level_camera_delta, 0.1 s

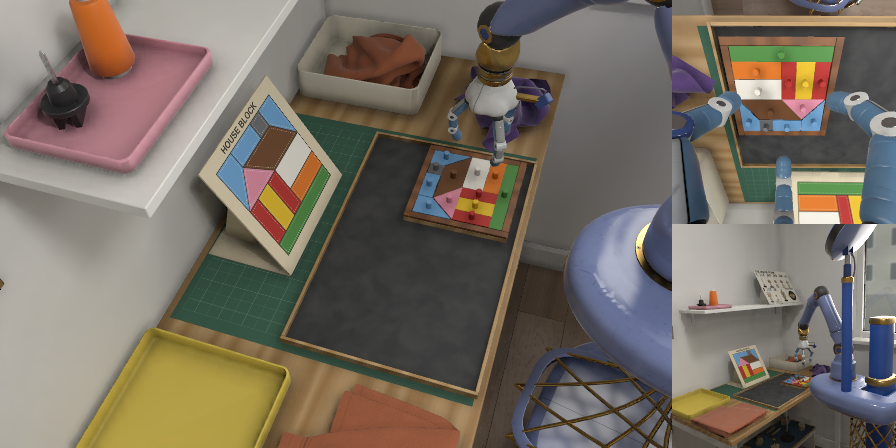R 207 918 944, -1 100 0, -77 0 -64, 91, tips 0 -53 147, 46 27 147, -46 26 147. Base. Camera 1092, -6 77 64, 100 8 0

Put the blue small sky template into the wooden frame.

R510496497500500500501t500500500i500500500m500500500 B500500500
